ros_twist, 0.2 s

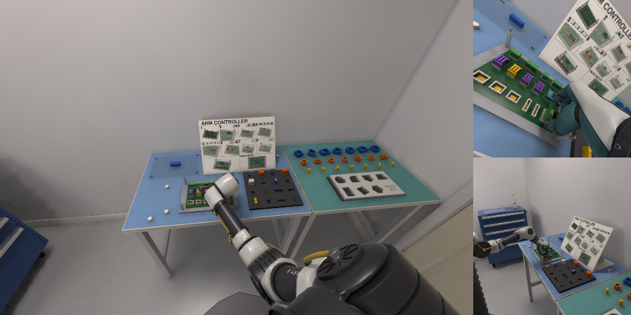R 542 -330 51, 0 1 -100, 86 -51 0, 12, tips 15 28 124, 15 65 125, 6 45 63, -10 42 56, -22 42 51. Base. Head -36 40. Camera 68 -54 761, 61 -45 -65, -59 -81 1

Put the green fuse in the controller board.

twist: {linear: {x: -0.004, y: -0.001, z: -0.012}, angular: {x: 0.00, y: 0.00, z: 0.00}}
gripper: {position: 0.000}
thumb: {thumb_x: 0.000, thumb_y: 0.000, thumb_z: 0.000}
index: {index_x: 0.000, index_y: 0.000, index_z: 0.000}
middle: {middle_x: 0.000, middle_y: 0.000, middle_z: 0.000}
ring: {ring_x: 0.000, ring_y: 0.000, ring_z: 0.000}
little: {little_x: 0.000, little_y: 0.000, little_z: 0.000}
cmd_vel: {linear: {x: 0.000, y: 0.000}, angular: {z: 0.00}}
head: {pan: 0.00, tilt: 0.00}
